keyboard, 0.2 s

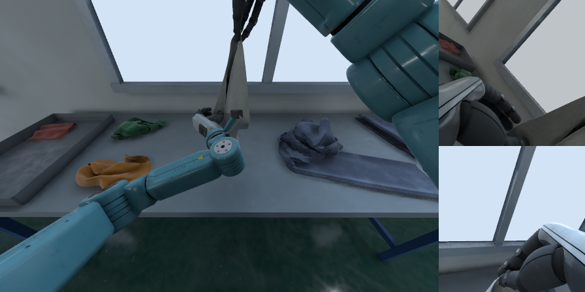R 52 23 482, -16 87 46, 68 -24 69, 0, tips 15 43 125, 22 49 125, 5 48 124. L -19 231 454, 31 8 95, 95 0 -31, 20, tips 15 -29 124, 21 -64 125, 4 -64 125. Base. Head 0 40. Camera 466, 0 64 77, 100 0 0

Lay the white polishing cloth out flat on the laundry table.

-
